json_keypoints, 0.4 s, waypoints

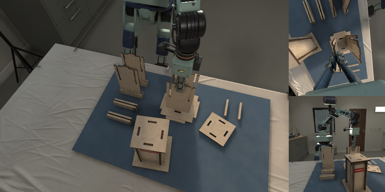R 579 363 229, 0 0 -100, -100 -2 0, 5. Base. Camera 1000 425 838, -47 -25 -85, -35 93 -8
{"arm": {"points": [579.3, 363.4, 349.2, 591.5, 363.3, 229.2, 566.5, 362.8, 229.2]}, "base": [0.0, 0.0, 0.000]}

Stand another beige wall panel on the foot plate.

{"arm": {"points": [577.8, 363.7, 343.4, 587.5, 364.1, 223.4, 567.5, 363.7, 223.4]}, "base": [-0.1, 0.0, 0.000]}
